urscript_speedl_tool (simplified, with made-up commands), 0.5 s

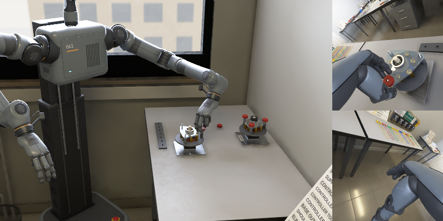R -430 724 1123, 0 100 0, 71 0 -71, 96, tips 17 -13 122, 29 106 123, 6 107 125, -18 107 121. L 180 769 1573, -1 100 2, 54 -1 84, 34, tips 17 -22 123, 26 -72 125, 6 -72 125, -13 -40 62. Base. Camera 883, 1 40 92, 100 -1 0

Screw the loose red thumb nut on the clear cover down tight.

right: speedl(in_tool([0.000, 0.000, 0.000, 0.00, 0.00, 0.00]), a=5)
right: rq_move(0)
right: set_thumb([0.000, 0.000, 0.000])
right: set_index([0.000, 0.000, 0.000])
right: set_middle([0.000, 0.000, 0.000])
right: set_ring([0.000, 0.000, 0.000])
left: speedl(in_tool([-0.001, -0.002, 0.001, 0.01, -0.01, -1.84]), a=5)
left: rq_move(164)
left: set_thumb([0.000, 0.000, 0.000])
left: set_index([-0.001, 0.002, -0.002])
left: set_middle([0.000, 0.000, 0.000])
left: set_ring([0.000, -0.002, 0.004])
set_base([0.000, 0.000, -0.002])
